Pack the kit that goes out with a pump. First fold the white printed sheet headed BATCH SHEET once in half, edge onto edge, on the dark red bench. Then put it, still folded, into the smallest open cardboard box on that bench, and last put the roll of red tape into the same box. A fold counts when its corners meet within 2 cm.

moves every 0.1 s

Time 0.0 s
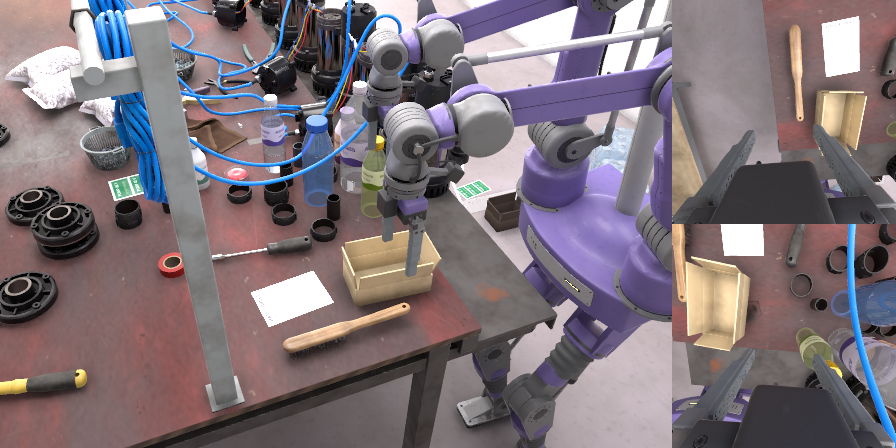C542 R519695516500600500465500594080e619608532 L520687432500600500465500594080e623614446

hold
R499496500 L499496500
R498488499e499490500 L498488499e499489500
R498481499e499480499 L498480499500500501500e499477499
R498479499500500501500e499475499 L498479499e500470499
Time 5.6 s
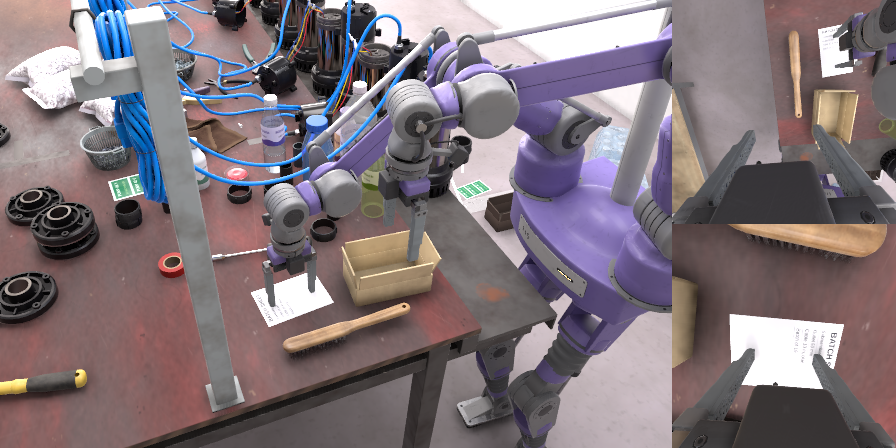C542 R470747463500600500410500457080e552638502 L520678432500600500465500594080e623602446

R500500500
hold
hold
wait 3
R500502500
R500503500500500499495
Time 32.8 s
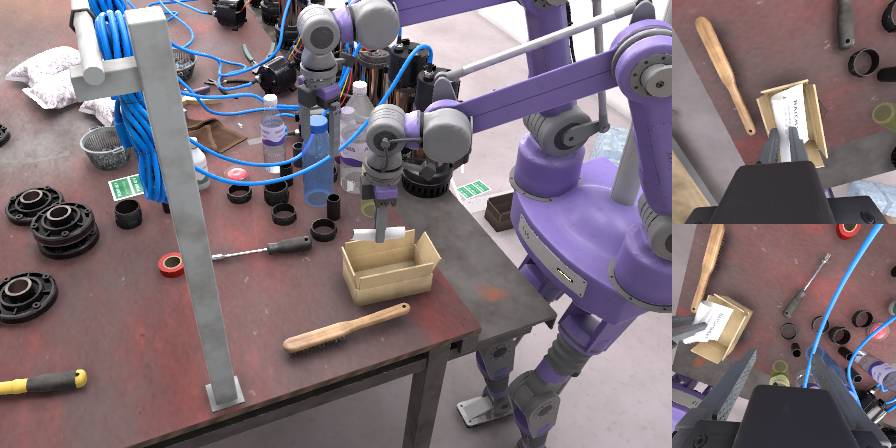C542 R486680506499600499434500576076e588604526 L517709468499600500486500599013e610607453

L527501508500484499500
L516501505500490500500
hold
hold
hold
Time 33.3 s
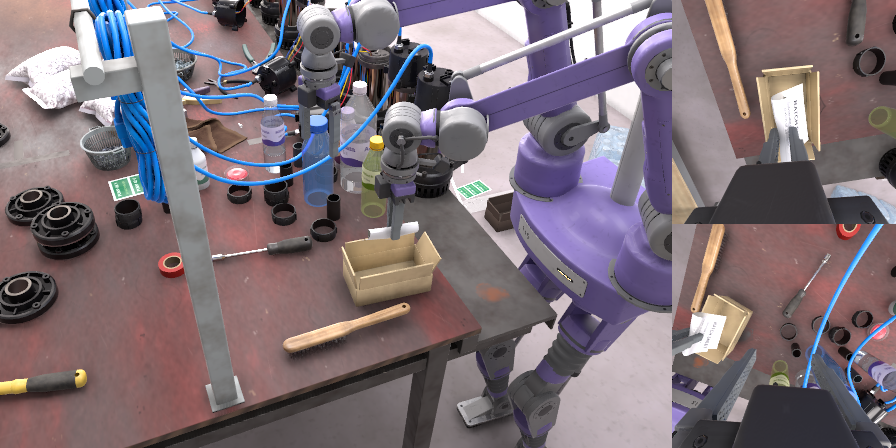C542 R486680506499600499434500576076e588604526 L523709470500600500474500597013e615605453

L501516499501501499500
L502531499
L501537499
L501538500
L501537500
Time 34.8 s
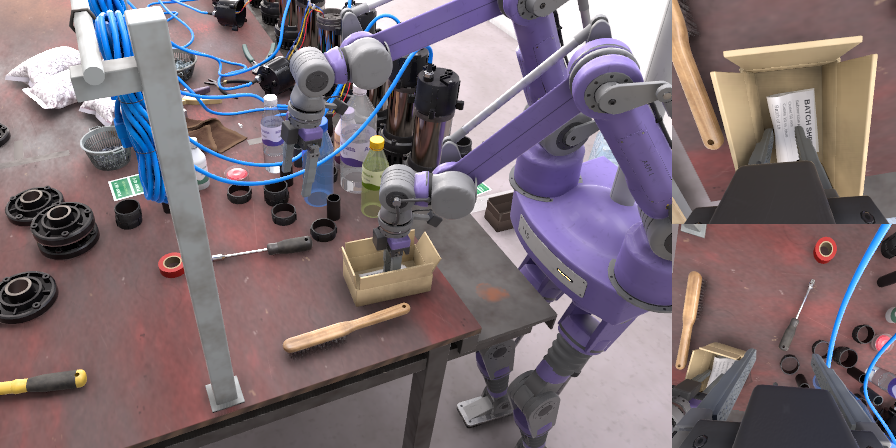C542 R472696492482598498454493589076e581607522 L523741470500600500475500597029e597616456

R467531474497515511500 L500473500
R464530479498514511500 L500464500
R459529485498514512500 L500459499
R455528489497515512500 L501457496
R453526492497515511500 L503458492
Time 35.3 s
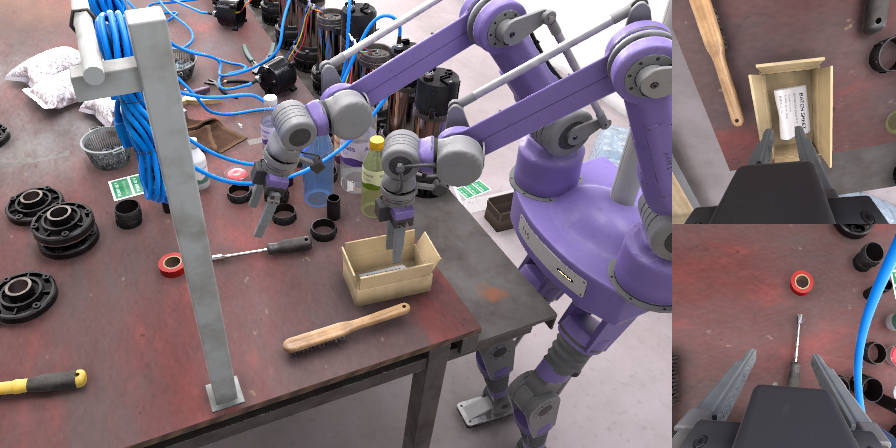C542 R452711484464593502480490597076e567618515 L524722469500600500475500597029e609608453

R453525494498514511500 L508463483
R452525495498514511500 L513470474
R452524497497514511500 L517476466
R452523499497514511500 L519481461
R451523502498514511500 L520483458
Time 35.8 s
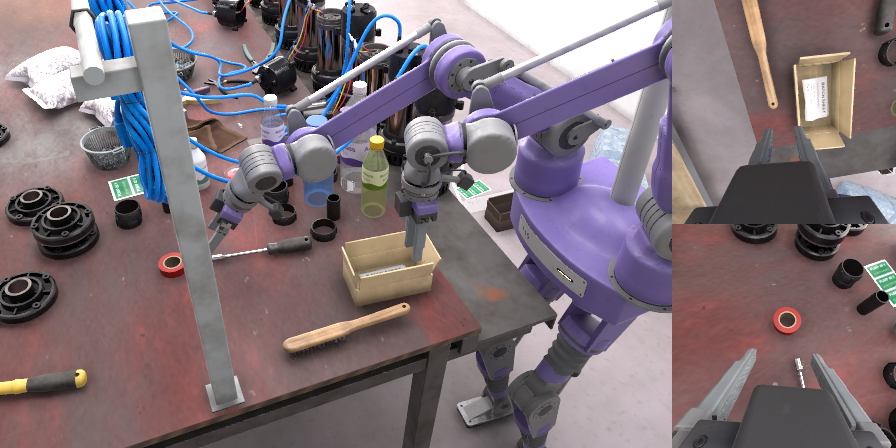C542 R426724482447584510509494599076e550637509 L531706454500600501475499597029e624602449

R451522505498514511500 L520483458
R451520506498513511500 L520483459
R454519507498512510500 L520483459
R471512505499508507500 L520484459
L520483458
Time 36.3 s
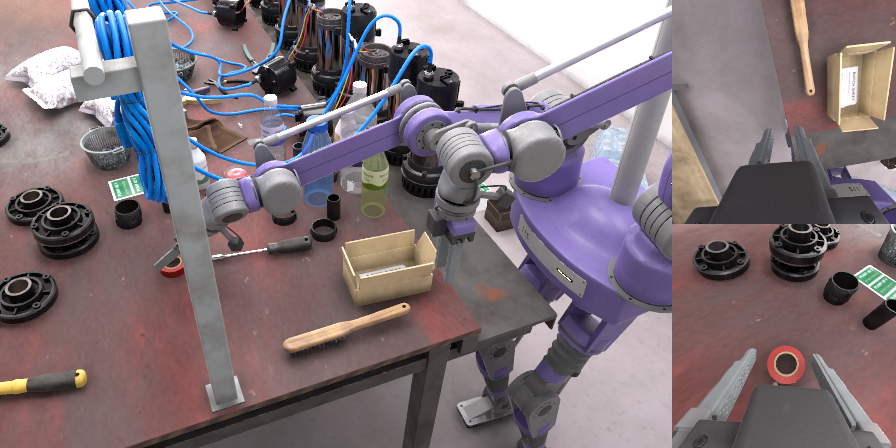C542 R402735485437575521531500595076e538668505 L541697431500600501475499597029e637599447

L521482458
L521484460
L513490474
hold
hold
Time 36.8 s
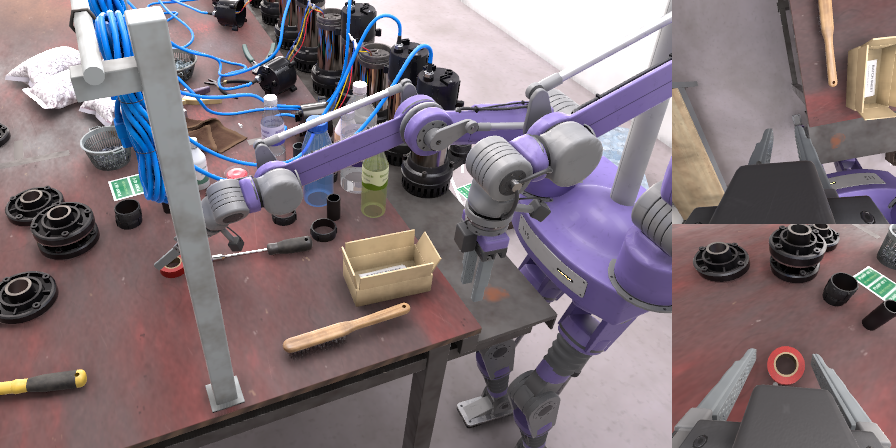C542 R402735485436574521531500595076e538667505 L549690415500600501475499597029e642598448

hold
R501508503
R501516505
R500517504
R498515501
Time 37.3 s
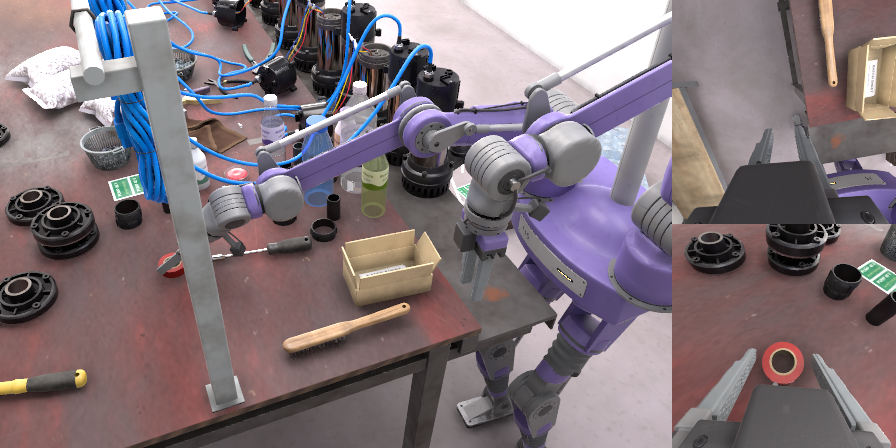C542 R402741487436574521531500595076e538669506 L549690415500600500475500597029e642598448

R498515500
R498514500
R499508500
hold
R500500500500500500486
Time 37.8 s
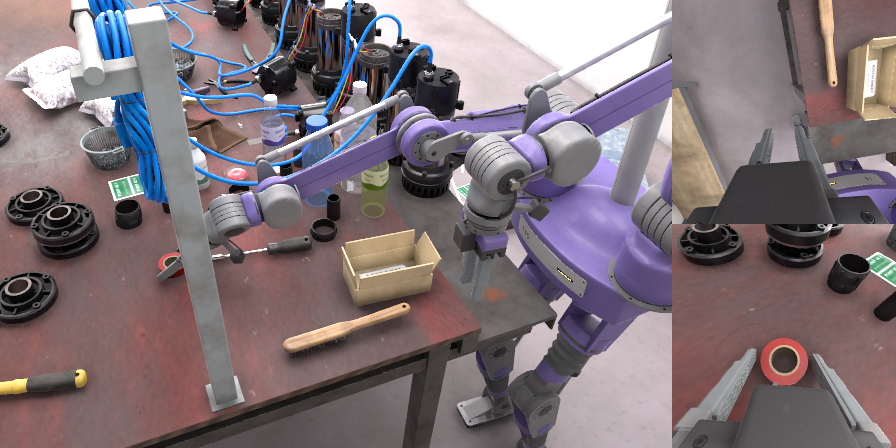C542 R402745487436574521531500595076e537674506 L549690415500600500475500597029e642598448

hold
hold
hold
R500500500500500500490
R500500500500500500490
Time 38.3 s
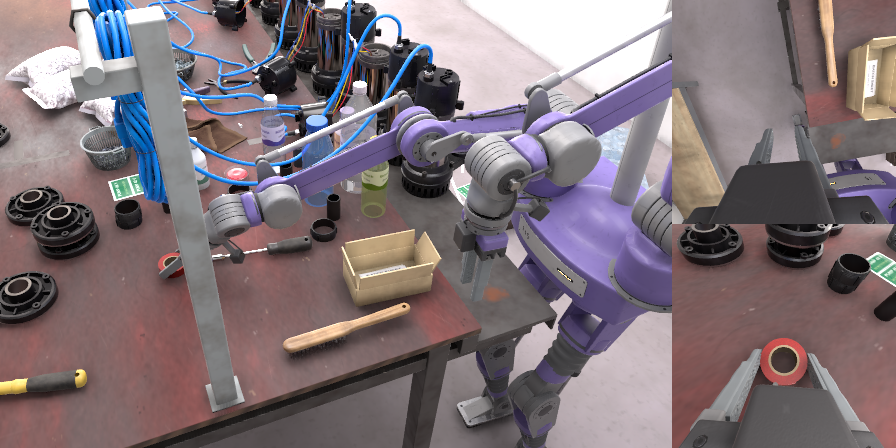C542 R402745487436574521531500595061e537674506 L549690415500600500475500597029e642598448

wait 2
R500499500
R500496500
R501491500
R503478499
R509468498500501500500
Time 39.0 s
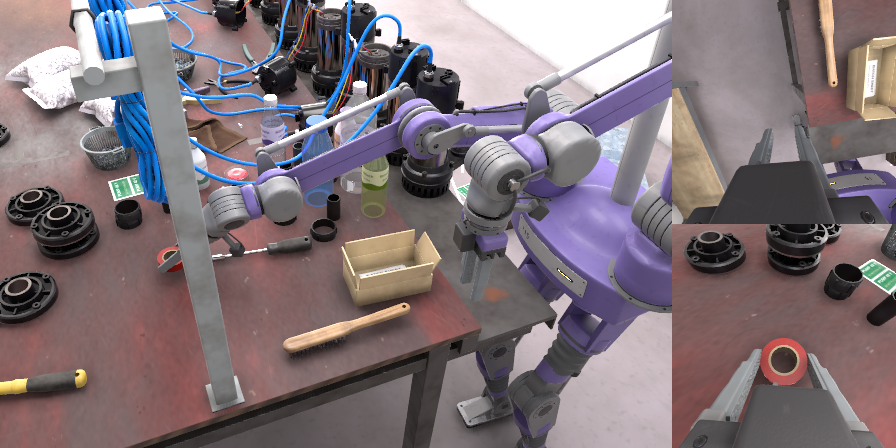C542 R403738487437574521532500595061e538670506 L549690415500600500475500597029e642598448

R526472496499505499500
R544481495498510498500
R552485495498512497500
R553486495497512497500
R552486495497512497500
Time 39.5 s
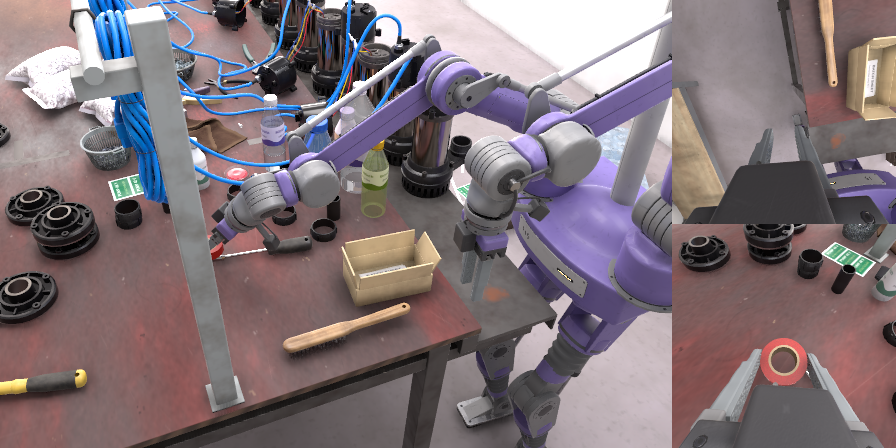C542 R427728484443577528548503588061e548643504 L549690415500600500475500597029e642598448

R553486495498512497500
R553486495498513497500
R553486495497513497500
R553488495497513496500
R554489495497514496500
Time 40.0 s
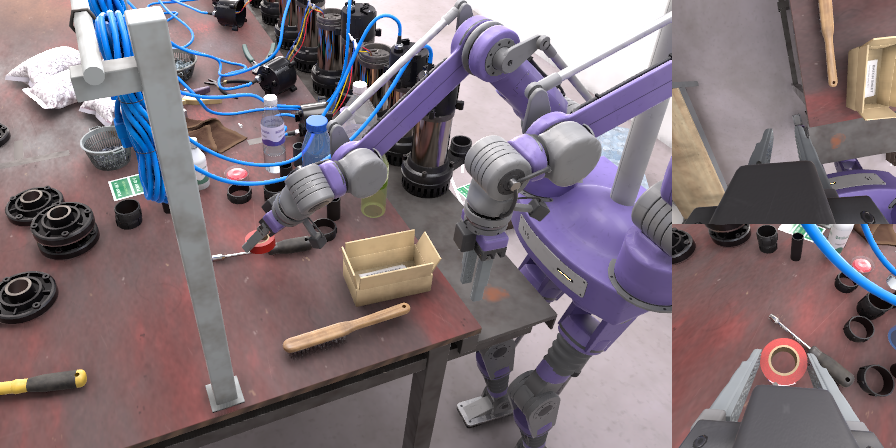C542 R456721480456582536567504574061e562626503 L549690415500600500475500597029e642598448

R554490496497516496500
R554492496497517496500
R555493495496517496500
R555493495496517496500
R556493496496517496500
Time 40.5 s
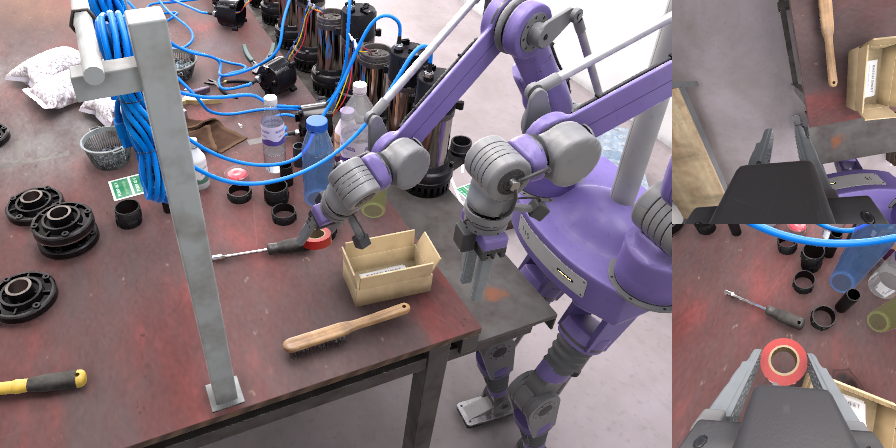C542 R486716477473587541587504549061e574616505 L549690415500600500475500597029e642598448

R556494495496517496500
R555495495497515496500
R554497495498513496500
R554500495498510497500
R550503496498508498500
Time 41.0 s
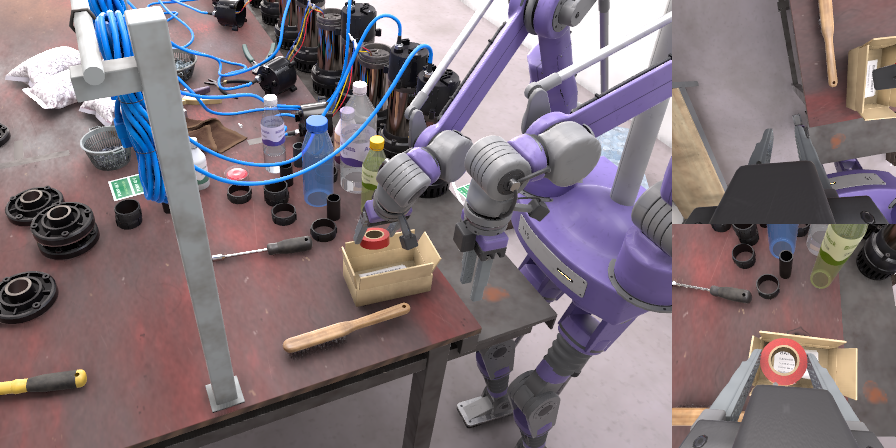C542 R516715474487590541596501527061e586608508 L549690415500600500475500597029e642598448

R531502498
hold
R500500500
hold
R500503500
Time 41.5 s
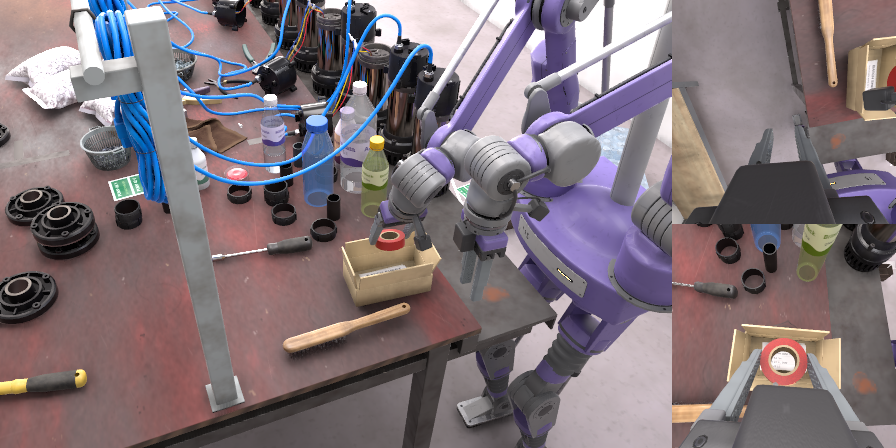C542 R521715474489591541597500525061e589607510 L549690415500600500475500597029e642598448

R500515500
R499528501500500499500
R498534501
R499535500
R500533500
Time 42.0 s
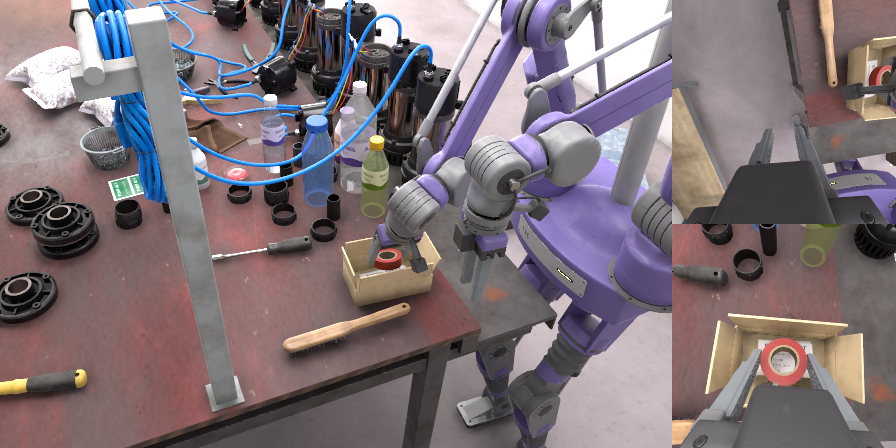C542 R521731474490591541597499525061e582612503 L549690415500600500475500597029e642598448

R500529500
R500524500
R500519500500500500510
R500511500500500500507
hold
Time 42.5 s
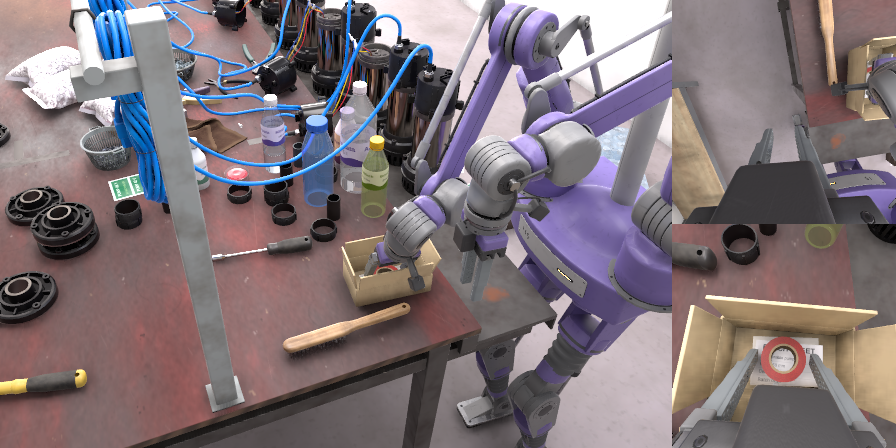C542 R521742474490591541597499525071e577617498 L549690415500600500475500597029e642598448

R501500500
R501500500500500500506
R500499500
R500496500
R500484500
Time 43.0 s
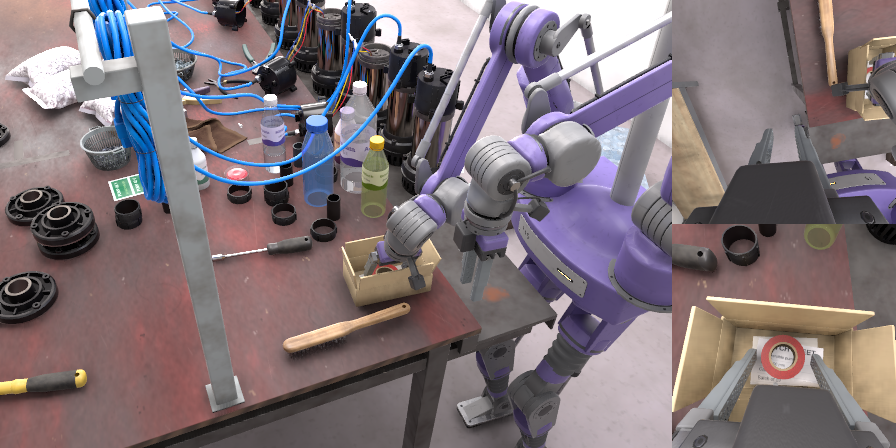C542 R521740474490591541597499525075e577617498 L549690415500600500475500597029e642598448

R500471500
R500461500
R500455500
R500450500
R499447500
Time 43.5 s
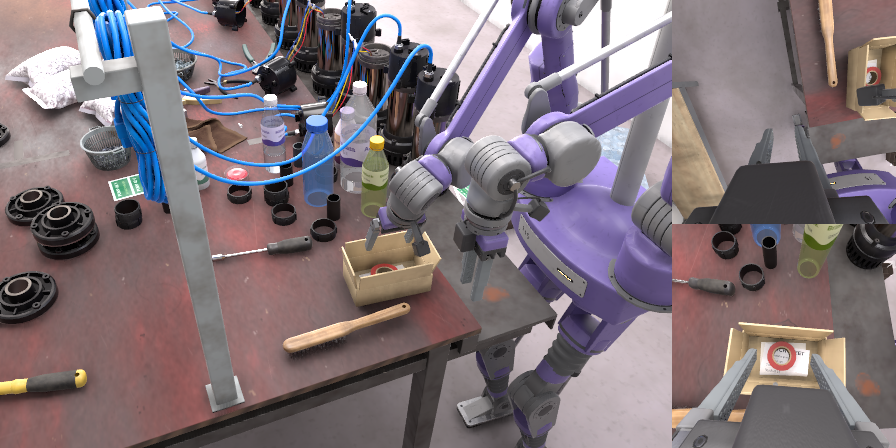C542 R521719474490591541597499525075e587608508 L549690415500600500475500597029e642598448

R499445500
R500449500
R500469500
R500490500
hold
